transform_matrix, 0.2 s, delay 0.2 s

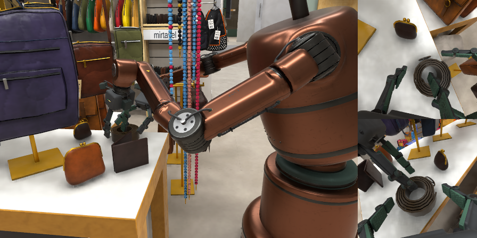R 770 -13 609, 47 67 -58, 82 -57 0, 138. L 797 46 625, 27 -20 -94, -58 -82 0, 68. Camera 422 1012 1048, 11 -93 -35, -99 -12 -1
right matrix: 0.327 0.822 0.467 0.770 0.474 -0.570 0.672 -0.013 0.818 0.001 -0.575 0.609; gripper: 0.138
left matrix: 0.770 -0.577 0.272 0.797 -0.542 -0.817 -0.197 0.046 0.336 0.004 -0.942 0.625; gripper: 0.068

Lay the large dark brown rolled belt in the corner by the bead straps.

right matrix: 0.327 0.820 0.470 0.786 0.473 -0.573 0.669 0.010 0.818 0.003 -0.576 0.588
left matrix: 0.769 -0.576 0.276 0.805 -0.542 -0.817 -0.197 0.041 0.339 0.002 -0.941 0.597
